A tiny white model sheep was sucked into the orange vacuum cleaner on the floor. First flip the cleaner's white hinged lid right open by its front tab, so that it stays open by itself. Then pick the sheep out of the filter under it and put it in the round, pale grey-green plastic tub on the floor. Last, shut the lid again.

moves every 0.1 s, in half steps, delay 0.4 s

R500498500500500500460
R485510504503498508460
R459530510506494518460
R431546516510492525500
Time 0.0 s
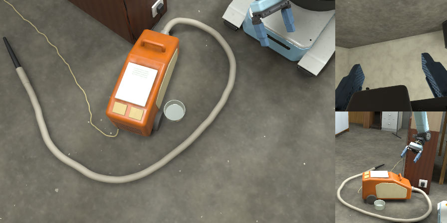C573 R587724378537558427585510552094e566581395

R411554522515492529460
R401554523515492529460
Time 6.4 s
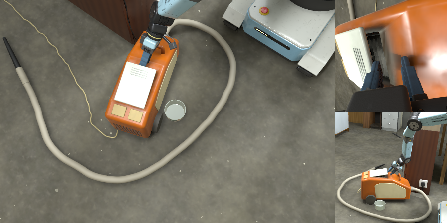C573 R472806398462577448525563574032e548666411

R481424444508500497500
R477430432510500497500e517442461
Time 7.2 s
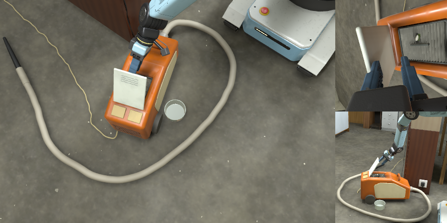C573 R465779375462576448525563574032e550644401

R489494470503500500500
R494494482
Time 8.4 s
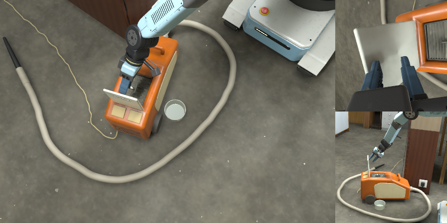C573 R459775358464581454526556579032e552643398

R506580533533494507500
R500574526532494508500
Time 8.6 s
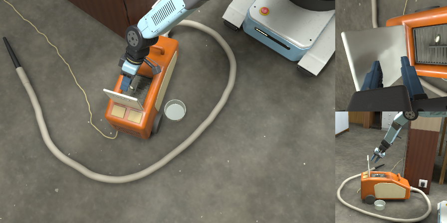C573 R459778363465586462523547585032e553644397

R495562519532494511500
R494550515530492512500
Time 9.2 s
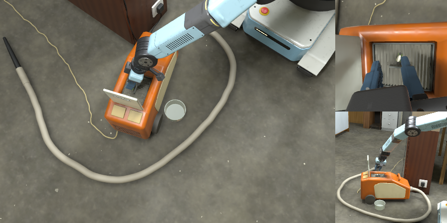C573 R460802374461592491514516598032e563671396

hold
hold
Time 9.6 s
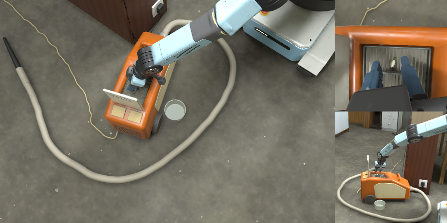C573 R459806375458591499511506599032e568683398

R492530503
R496522501
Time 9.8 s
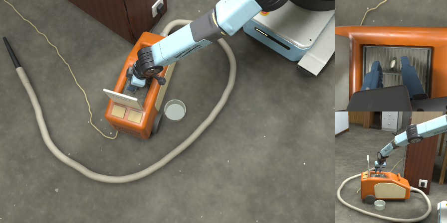C573 R459806375458591499511506599032e568683398

R497518502e483518536
R497510500e480506529
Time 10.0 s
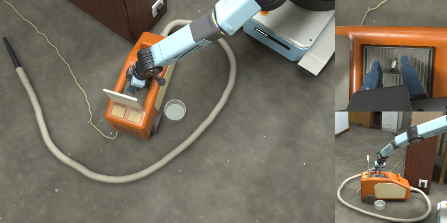C573 R459808375458591499511507599032e568685399

hold
hold
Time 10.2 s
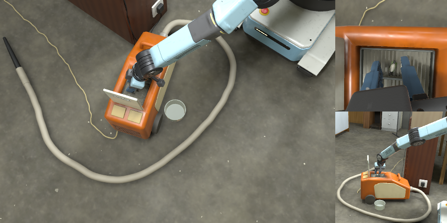C573 R458811375458591499511506599032e566690405

hold
R500496500500500500475
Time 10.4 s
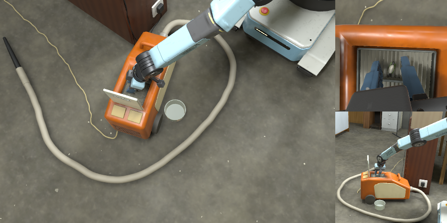C573 R458813375457590499511506599032e565692409

hold
hold
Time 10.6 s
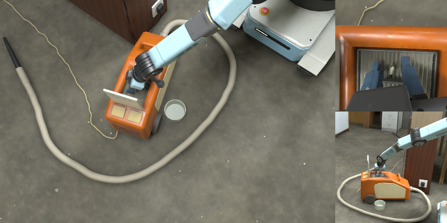C573 R457814375457590499511507599032e563692411

hold
R500496500
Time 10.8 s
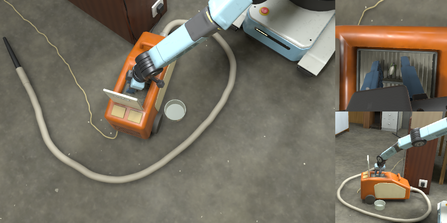C573 R457814375457590499511507599032e563692410

hold
hold
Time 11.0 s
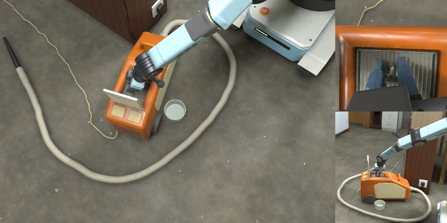C573 R457814375457590499511506599018e563692411

R500488500500500500497
R503480500
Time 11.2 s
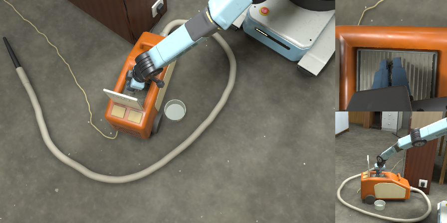C573 R457814375457590499511507599008e563692411

R503468500
R504458502
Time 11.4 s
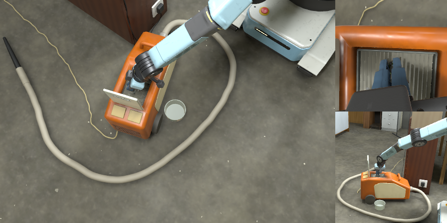C573 R457814375457590499511507599008e563692411

R507446499
R508444501500500500500
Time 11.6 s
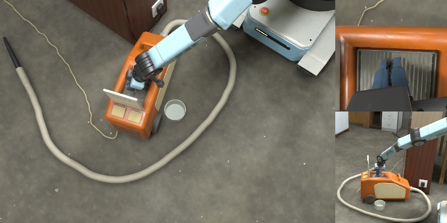C573 R457813375457590499511507599008e563692410

R506460501
hold
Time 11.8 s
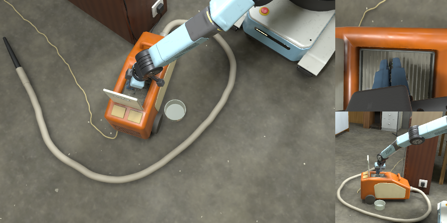C573 R458810375457590499511507599007e564687406

hold
hold
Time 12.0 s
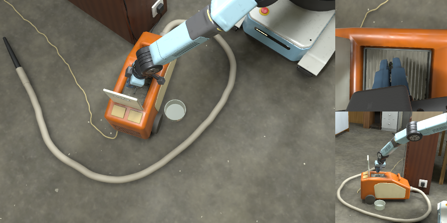C573 R458804375457590498511507599007e564680400

R529486492499502496500
R562480482498504494500
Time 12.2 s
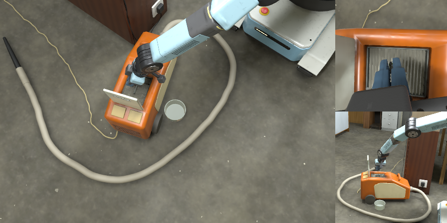C573 R459801375457590498511507599007e564674396

R590478472498504494500
R604488476498506494500
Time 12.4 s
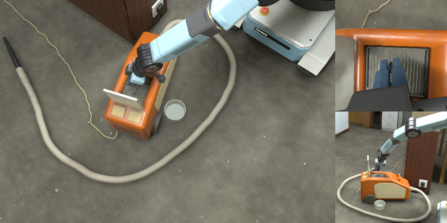C573 R459801375457590498511507599007e564674396

R610500474498508497500
R607520477497508502500
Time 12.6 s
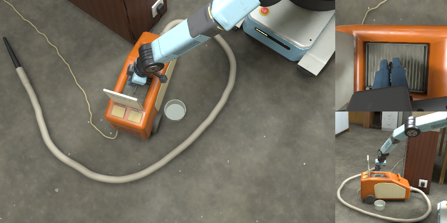C573 R463800374459591498512507599007e565671394

R598546481495506504500
R581566489492504503500
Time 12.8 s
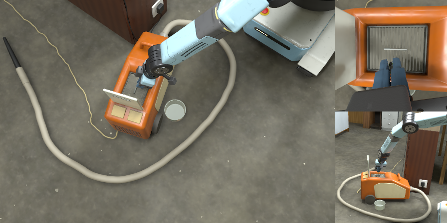C573 R473799371460592498513508599007e568664388

R563588496490504503500
R544598498486502501500
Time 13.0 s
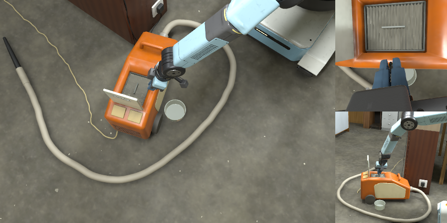C573 R484800368461592498516509598007e571657382

R530604499482498496500
R516602498478496495500
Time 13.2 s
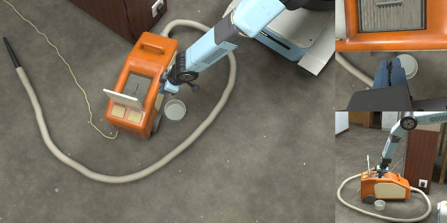C573 R494806366459591497518511598007e574656380

R507594499478496495500
R500584503479496493500
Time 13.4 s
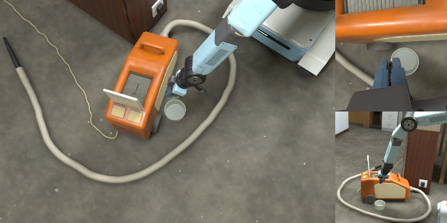C573 R500816366458590494519515597007e570660384

R495568504484496492500
R497552505487496493500
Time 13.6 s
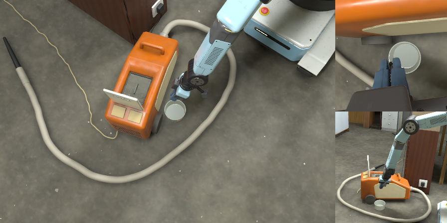C573 R503827366459591488519521596007e563668394

R497526502
hold
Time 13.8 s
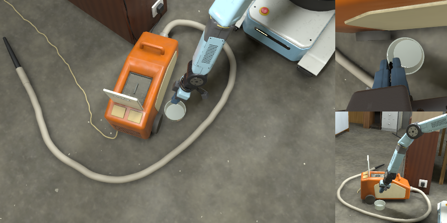C573 R504837366461590481518528594007e559679405

R499496498497500500500
hold
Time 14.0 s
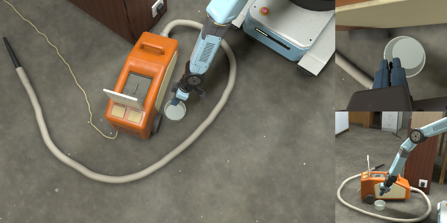C573 R503845366464590476518532593007e559690413

R498496501
hold
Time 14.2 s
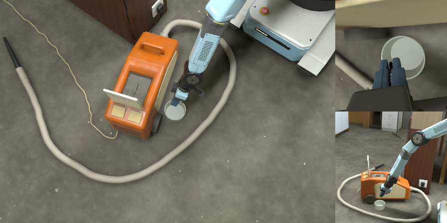C573 R503847367465590474518534593007e560695418

hold
R500496500500500500527
